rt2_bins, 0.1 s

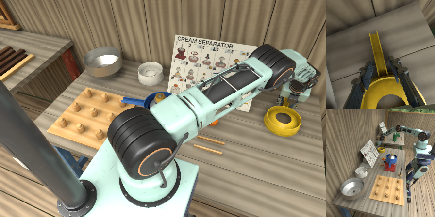R 693 -370 21, 38 -4 -93, -10 -100 0, 44. Base. Camera -175 -155 815, 61 30 -73, 37 -92 -7

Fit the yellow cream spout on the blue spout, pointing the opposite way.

0 128 128 127 128 128 128 174 128 128 128
